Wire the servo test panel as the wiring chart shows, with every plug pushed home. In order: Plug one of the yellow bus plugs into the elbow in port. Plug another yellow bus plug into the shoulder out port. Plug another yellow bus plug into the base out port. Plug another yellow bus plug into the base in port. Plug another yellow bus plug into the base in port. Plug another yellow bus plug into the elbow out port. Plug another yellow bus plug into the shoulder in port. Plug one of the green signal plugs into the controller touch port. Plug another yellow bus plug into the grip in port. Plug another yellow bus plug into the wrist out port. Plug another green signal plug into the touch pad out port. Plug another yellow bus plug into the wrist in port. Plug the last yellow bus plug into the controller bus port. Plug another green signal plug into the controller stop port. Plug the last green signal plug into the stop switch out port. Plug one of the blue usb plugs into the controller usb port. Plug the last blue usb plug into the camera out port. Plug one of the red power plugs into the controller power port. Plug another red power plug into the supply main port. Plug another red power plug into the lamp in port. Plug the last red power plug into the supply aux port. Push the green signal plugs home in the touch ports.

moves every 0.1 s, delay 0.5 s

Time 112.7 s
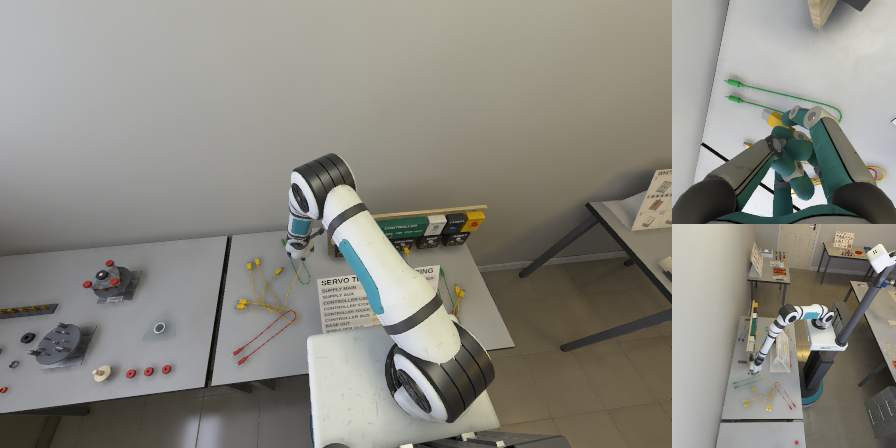C553 R469736392490596527469523408021t500532589i512493645m499491625r490509645l517505605e501584339

R513498495501502501500
R514497495
R514497496501502500500
R517497497501502501500
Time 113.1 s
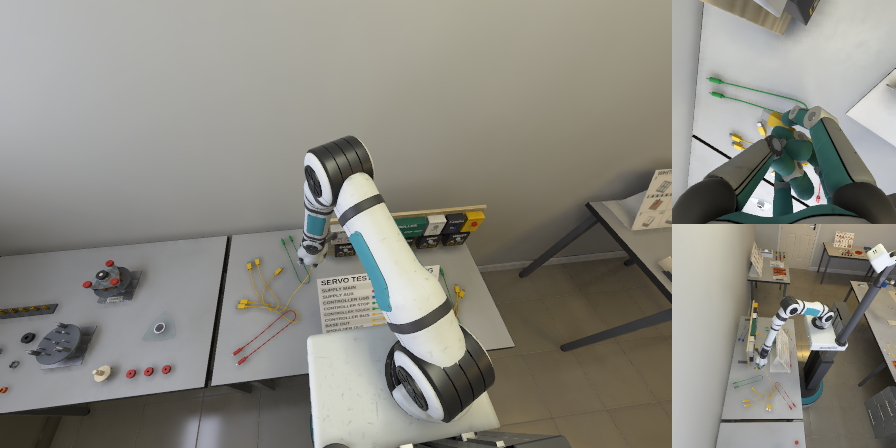C553 R480732383486597522469517407021t500532588i512493645m499491625r490509645l517505605e507576339

R531496499503504502500
R545496502505506502500
R551498506506507502500
R550502510508508500500
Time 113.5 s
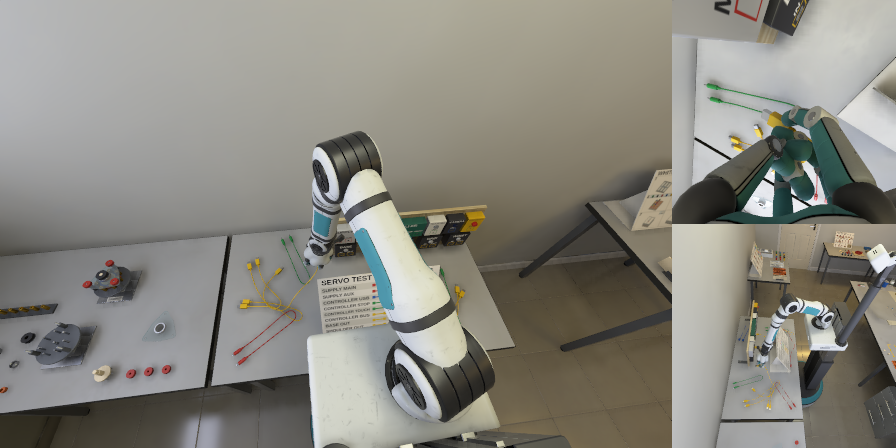C553 R486732382485597522466516407021t500532588i512493645m499491625r490509645l517505605e511574340

R545510513509508498500
R538518513510507496500
R526526509509505495500
R514530504507503495500
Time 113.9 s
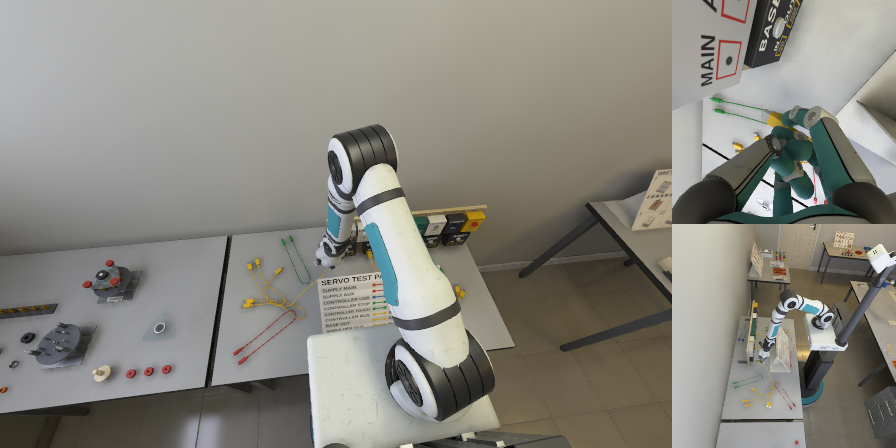C553 R499730382485595526460519410021t500532589i512493645m499491625r490509645l517505604e519572342

R504526501504502496500
R500519500
R500509499
R501502499
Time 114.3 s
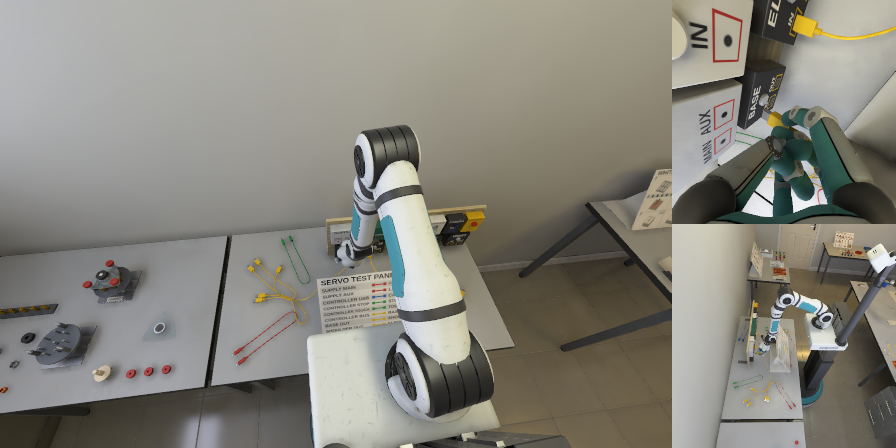C553 R518735388490591540451530418021t500532588i512493645m499491625r490509645l517505605e528577348

hold
hold
hold
hold
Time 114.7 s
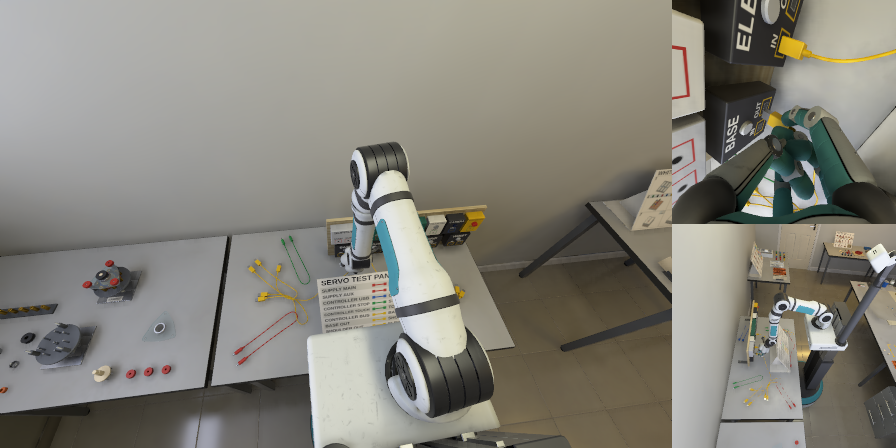C553 R522746389496589546450538422021t500532589i512493645m499491625r490509645l517505604e527588352

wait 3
R501502500
R500504501
R500505502
R501505502
R501504501
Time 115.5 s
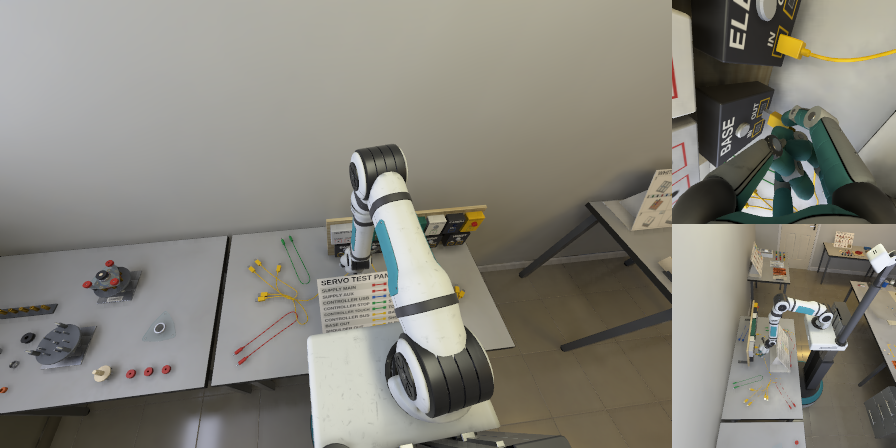C553 R522747389496589546450538422021t500532589i512493645m499491625r490509645l517505604e526589353

R501502501
R501500501
R501499502
R500499502
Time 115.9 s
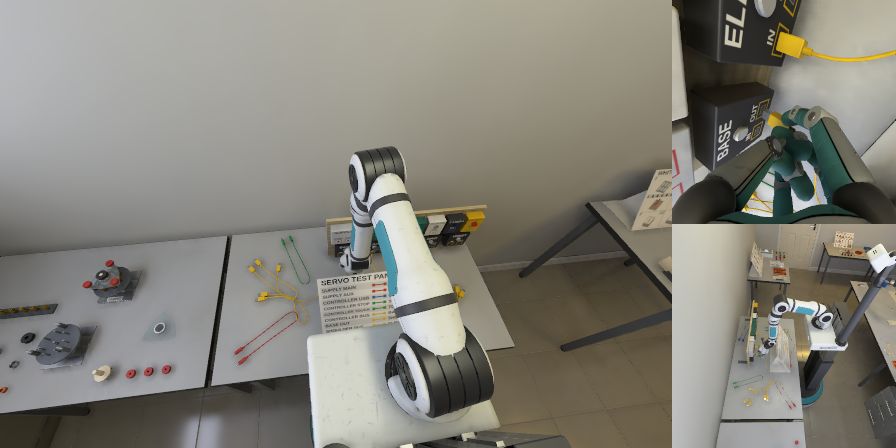C553 R521749390496589546450538422021t500532588i512493645m499491625r490509645l517505605e526591353

R500499502
R501499501
R501499502
R501499502
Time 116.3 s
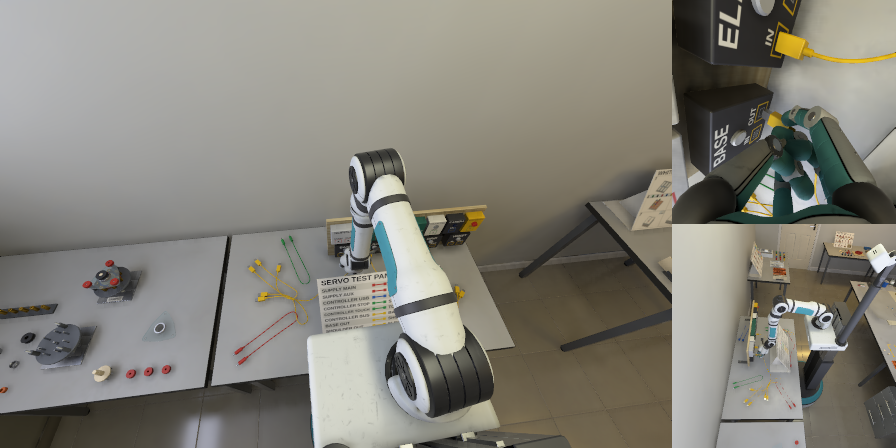C553 R521750391496589546450538422021t500532589i512493645m499491625r490509645l517505604e526592354

R501499502
R501499503
R500498503501500500500
R500498503
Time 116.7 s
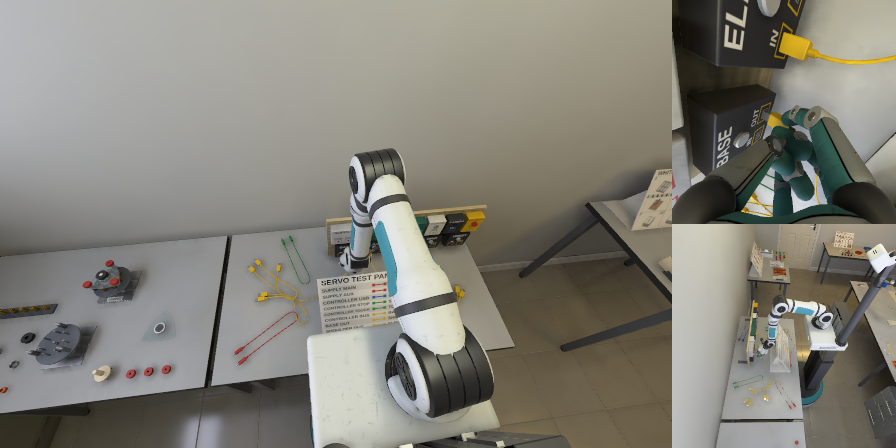C553 R521750392496589546450538422021t500532588i512493645m499491625r490509645l517505605e526593354

hold
hold
hold
hold
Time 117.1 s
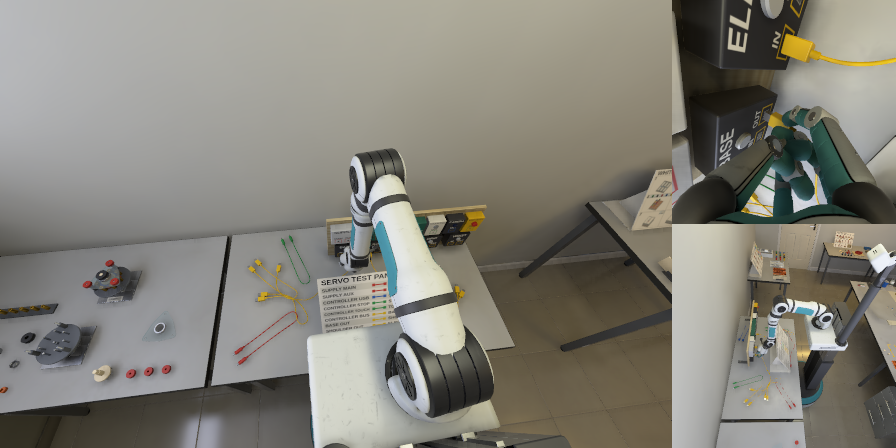C553 R521750393496589546450538422021t500532588i512494645m499491625r490510645l517505605e527593354

hold
R501500502
R501501503
R501501504
R501500505
R500498505
R500497506
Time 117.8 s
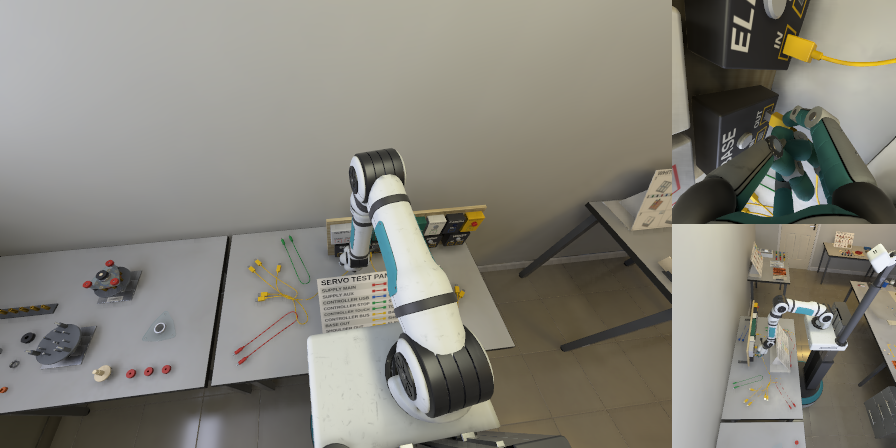C553 R521749393496589546450538422021t500532588i512494645m499491625r491510645l517505605e526592354

R500498506
R500498506
R500498506
R500498507
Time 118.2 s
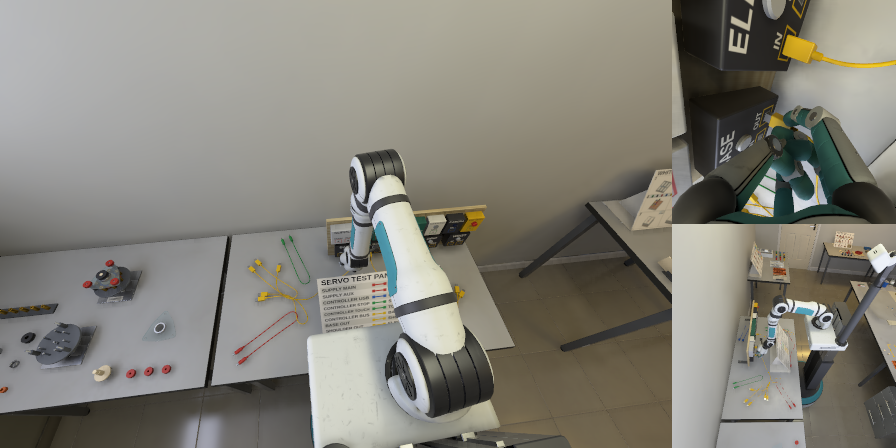C553 R521750394496589546450538422021t500532589i513495645m499491625r492511645l517505604e527593354

R500499508
R500499508
R499498509
R499498510
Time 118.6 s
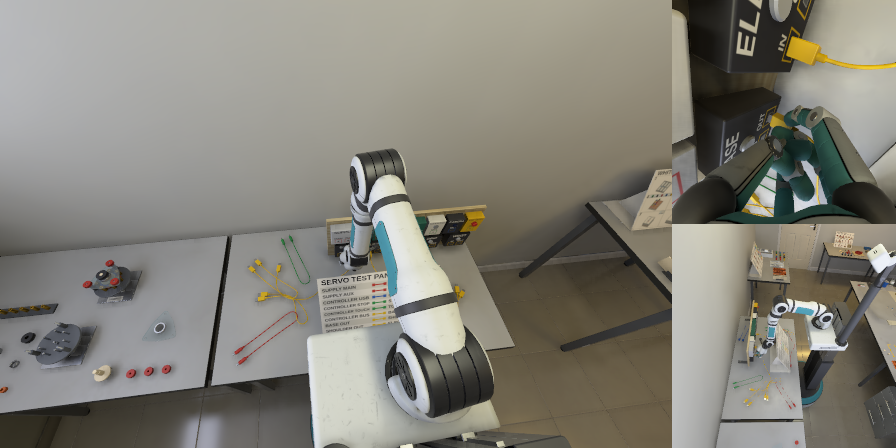C553 R521750395496589546450538422021t500532588i514495645m499491625r492512645l517505605e527593354

hold
hold
hold
hold
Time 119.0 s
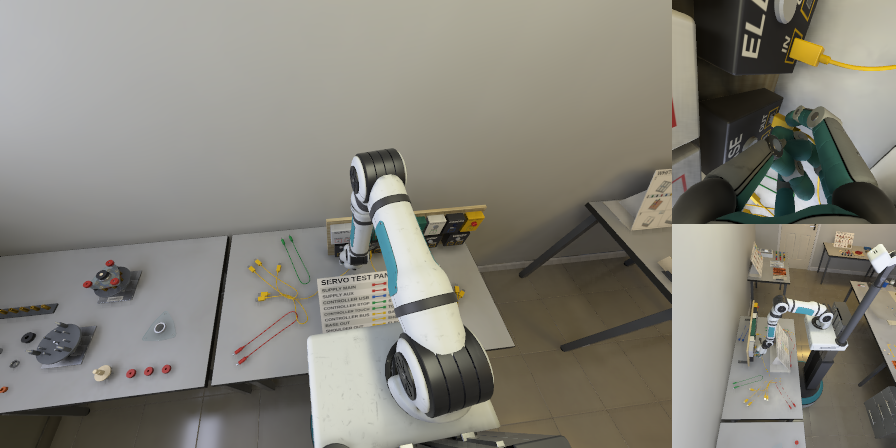C553 R521749395496589545450538422021t500532589i515496646m499491625r494513645l517505604e527593355

hold
R499499508
R498498509
R499498510
R500498510
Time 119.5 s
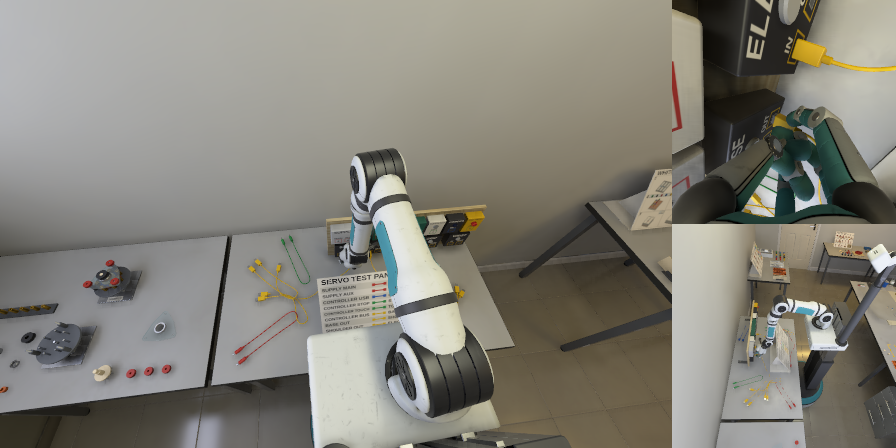C553 R521749396496589545450537422021t500532588i516497646m499491625r494514645l517505605e527593355

R500499507
R500499507
hold
R500499507
hold
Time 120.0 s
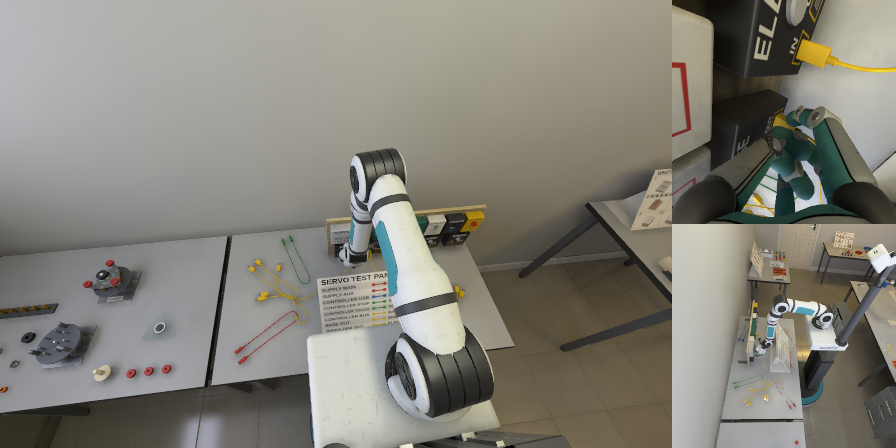C553 R521749397496589545450538422021t500532589i515497646m499491625r494513645l517505604e527592354

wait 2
R500499502
R501499498
R501500495
R501499494
R501499495
hold
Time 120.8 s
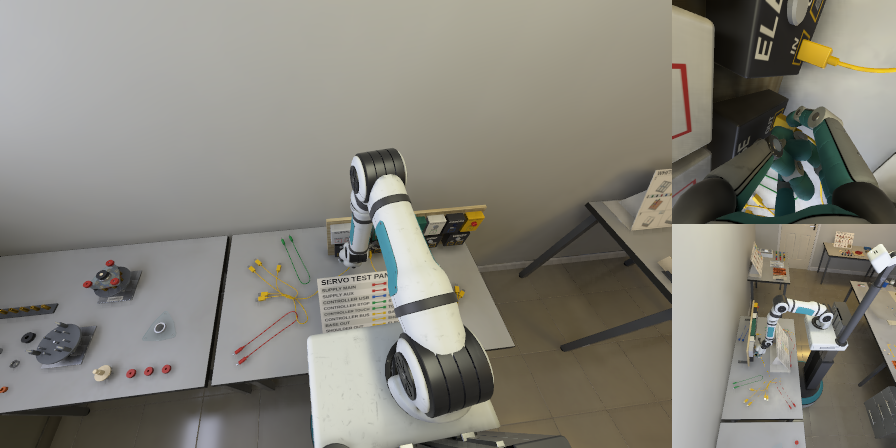C553 R521749397496589545450538422022t500532589i515497646m499491625r494514645l517505604e527592355

hold
hold
hold
Ri510497500r494508500
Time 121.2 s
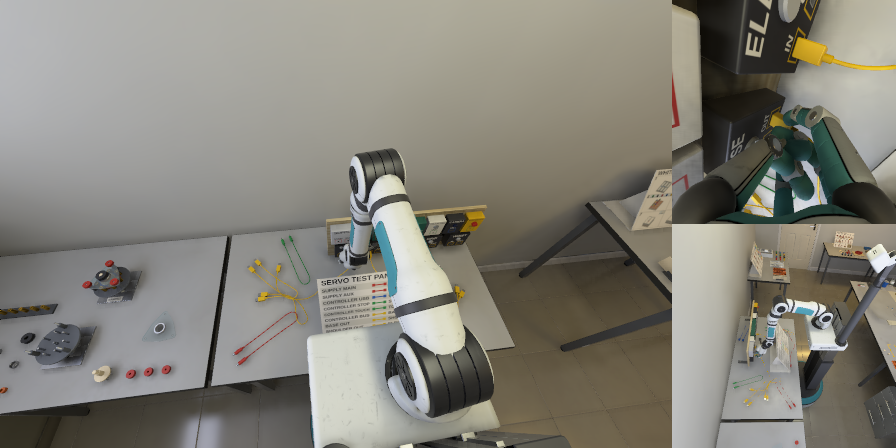C553 R521749395496589546450538422020t500532588i513493645m499491625r491510645l517505604e527593354

hold
Rr494508499
Ri507498500r495507500
Ri501502501r500502502
Ri498503501r502500502
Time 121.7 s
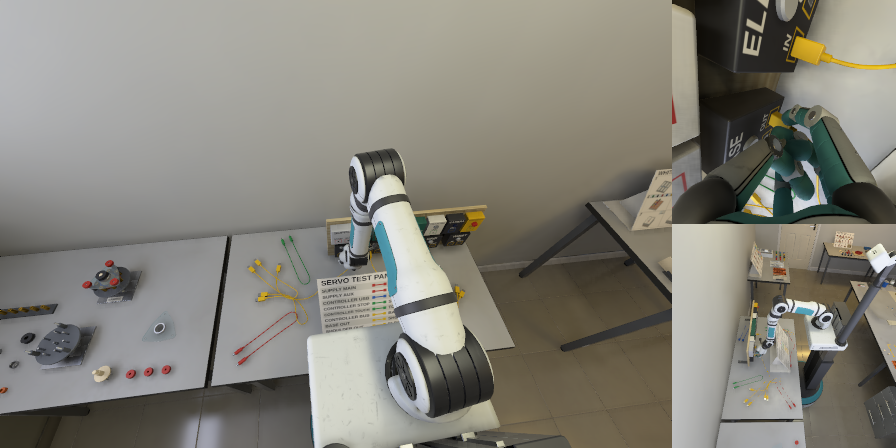C553 R521749395496589546450539422020t500532589i512492645m499491625r491509645l517505604e526593354

Ri497504501r504498502
Ri497502501
Rr502499501
Ri499501501
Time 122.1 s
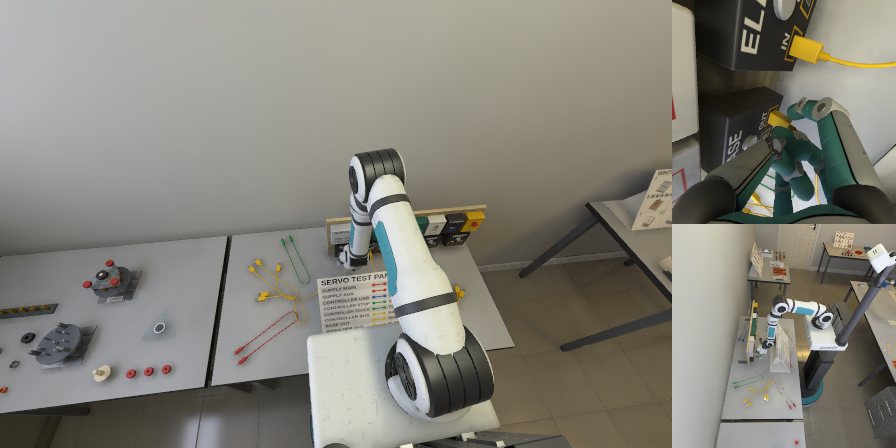C553 R521749394496589546450538422027t500532588i522489645m499491625r484517644l517505605e526592354

hold
hold
R501490497
R500481494
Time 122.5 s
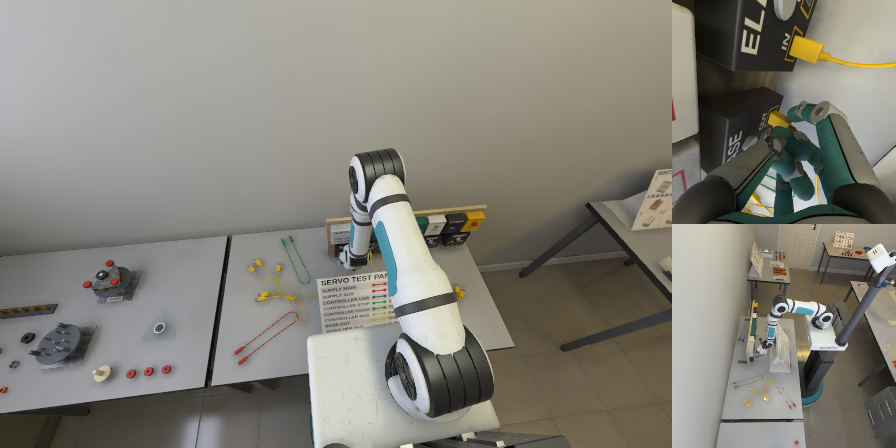C553 R521749394496589546450538422025t500532588i520493646m499491625r488516646l517505604e526593354

R494472492499499503500
R485468491497497506500
R471473490494495507500
R459482489492494507500
R452489490491494506500
R450494492490496504500
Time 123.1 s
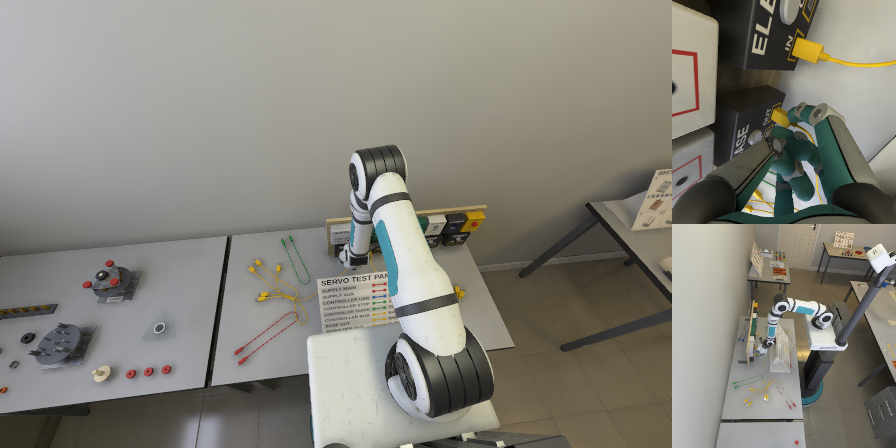C553 R521745393496589546450538422025t500532588i519494647m499491625r488516647l517505605e526589352

R449497492491497502500
R450498491492497499500m489492482
R451499492494498497500
R453499493497500496500
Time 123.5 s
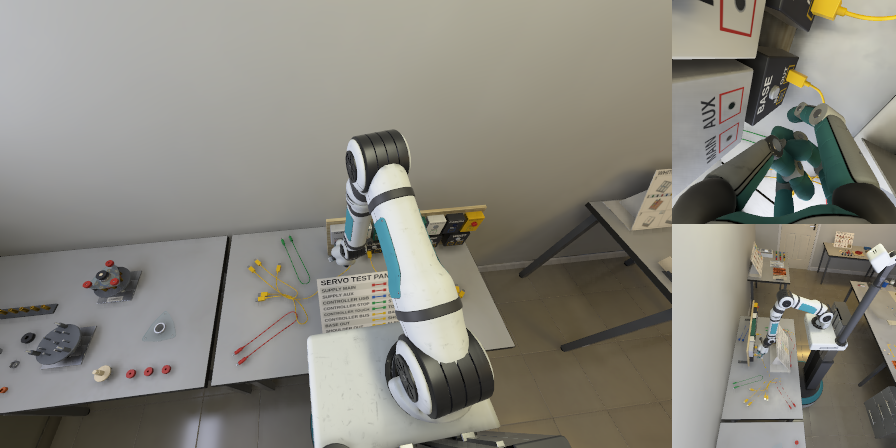C553 R508734389485591539452528417025t500532588i519494647m499491625r488516647l517505604e523577347

R462500494499501496500
R473501495501501496500
R479501495502502496500
R479501496502502497500
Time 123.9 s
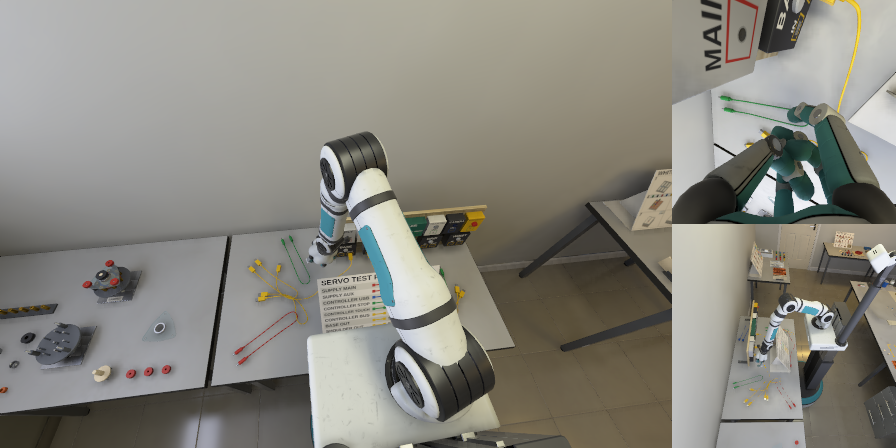C553 R486733385481595525456515411025t500532588i519494647m499491625r488516647l517505604e512576342

R477502496503503497500
R474505496505505496500
R472507497507507496500
R472509498508509497500
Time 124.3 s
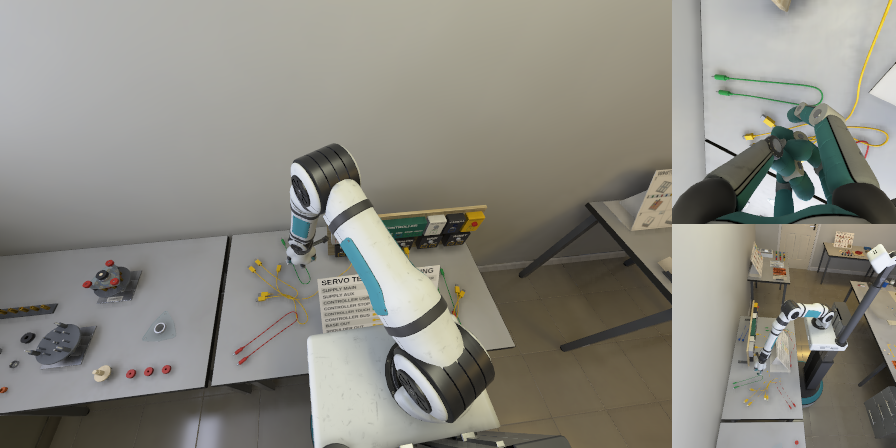C553 R469733384488597523457516411025t500532588i519494647m499491625r488516647l517505604e501579336

R473512499510512499500
R474515500512513501500
R479514501511511502500
R486511501508508503500
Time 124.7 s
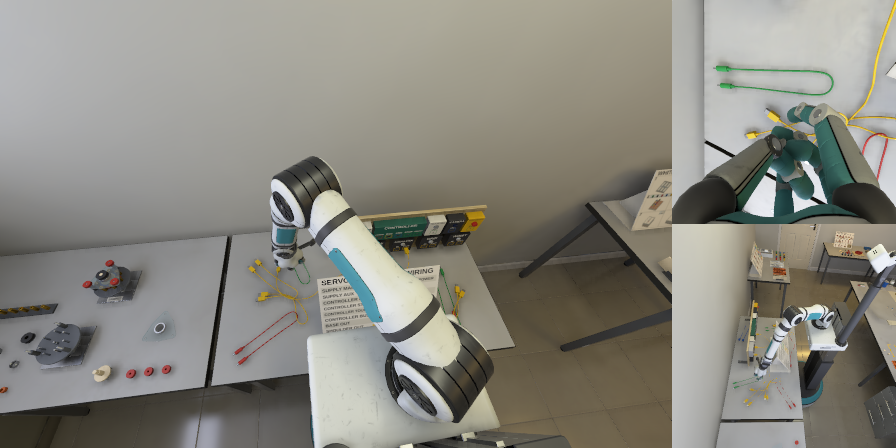C553 R458735382495596528454523414025t500532589i519494647m499491625r488516647l517505604e492583332

R494505500504504502500
hold
hold
hold
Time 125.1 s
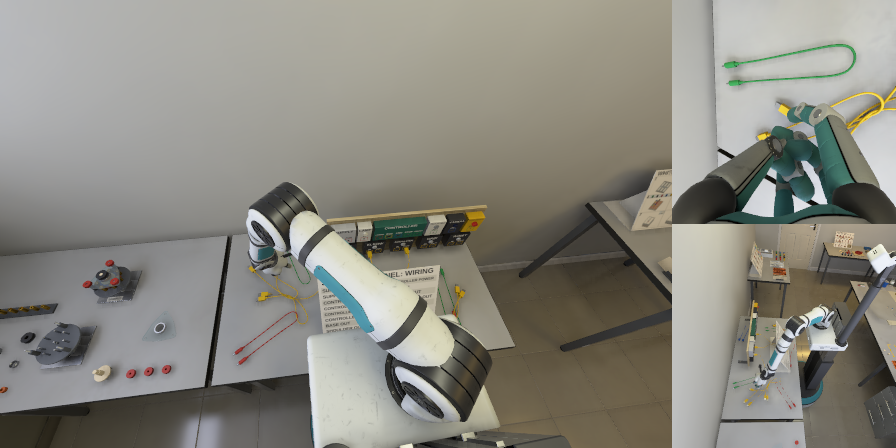C553 R446741383503591542441535427025t500532588i519494647m499491625r488516647l517505604e482593326

hold
R500505497
R499511495
R499514494499500500500
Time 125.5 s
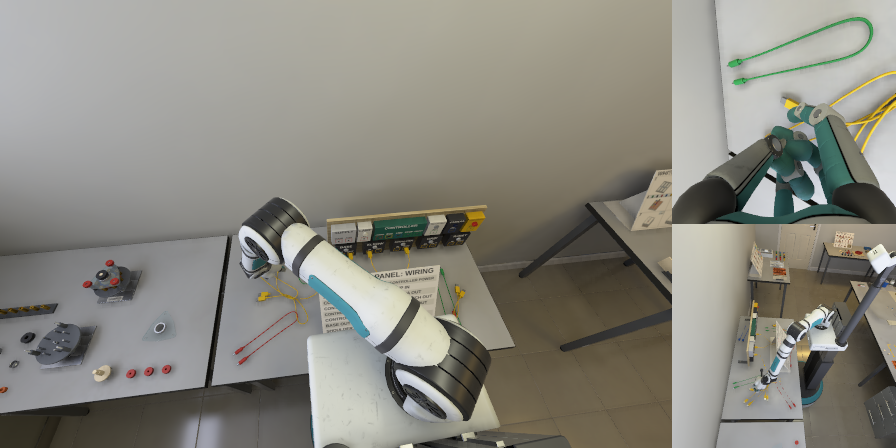C553 R442744383505588548435539435025t500532589i519494647m499491625r488516647l517505604e479599324

R498512495
R499507496499500501500
R500501498
R502499499
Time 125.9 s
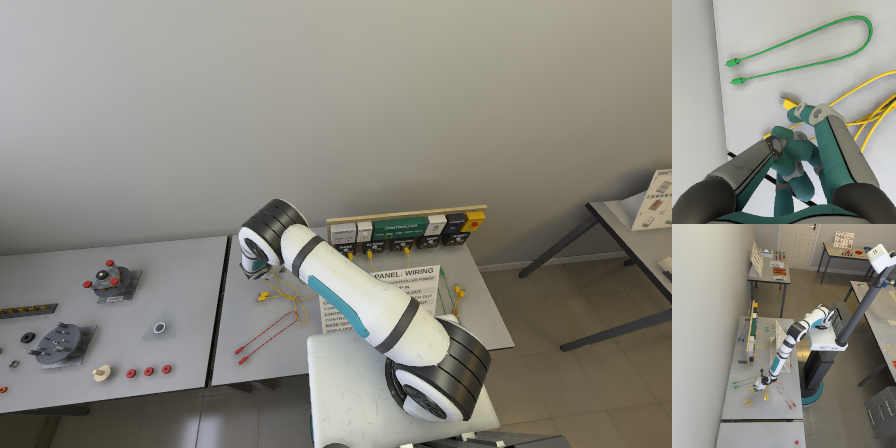C553 R442746383505588548435539435025t500532588i519494647m499491625r488516647l517505604e478600324

hold
hold
hold
R502505505
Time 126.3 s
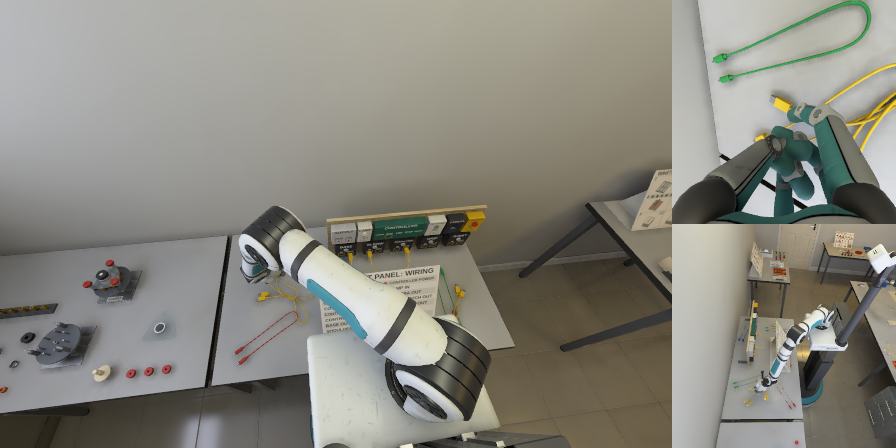C553 R441750381504588546435538434025t500532589i519494647m499491625r488516647l517505604e477604323

R503512511
R503519514
R502522513
R502520507
R501514502
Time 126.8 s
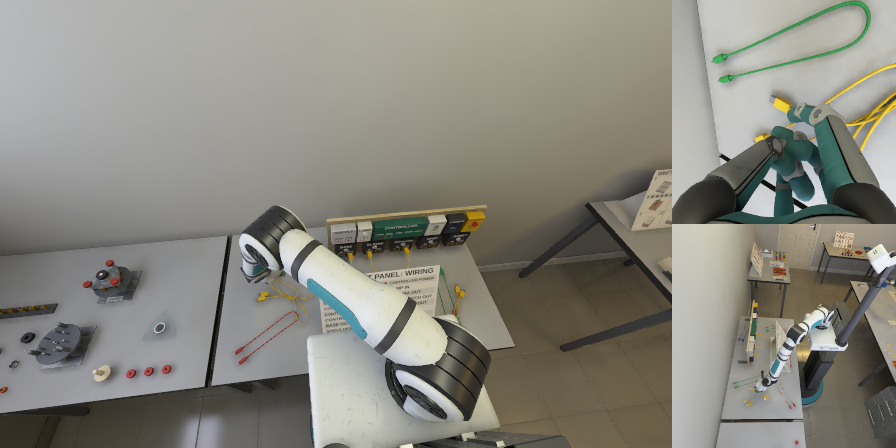C553 R441750381504589546435538434025t500532588i519494647m499491625r488516647l517505604e477604324

R501507500
hold
hold
Ri501500499
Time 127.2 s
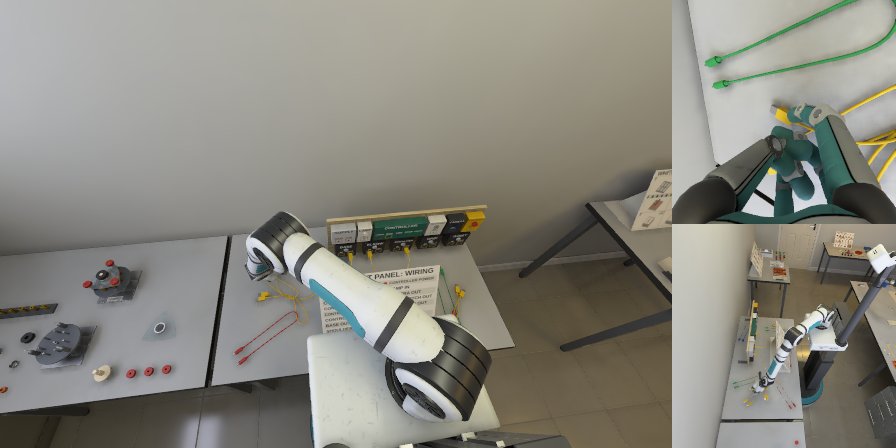C553 R442758387504589546435537434025t500532589i519494647m499491625r488516647l517505604e479613326

hold
hold
Ri486504496r509488495
Ri484505493r511484490
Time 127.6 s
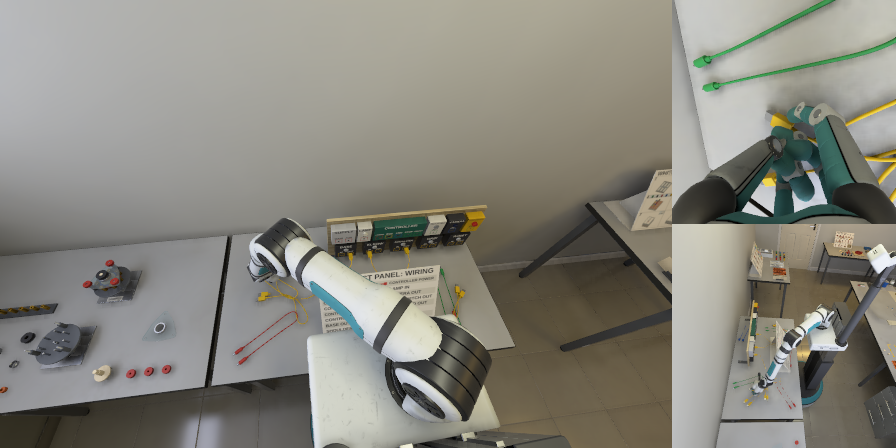C553 R442762388504589546435537434025t500532588i519494647m499491625r488516647l517505604e479618327

Ri484505493r511485490
Ri482508488r513485487
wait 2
Rr515488488
hold
